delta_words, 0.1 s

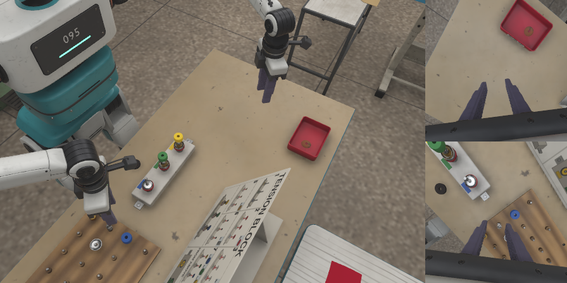R -234 826 341, 0 100 0, 23 0 -97, 43. L 187 786 724, 0 100 0, 21 0 -98, 44. Base. Camera 915, 3 83 56, 100 -3 0

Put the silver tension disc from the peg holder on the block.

R left 20 down 13 near 28 tipaway 0 open 3 L right 0
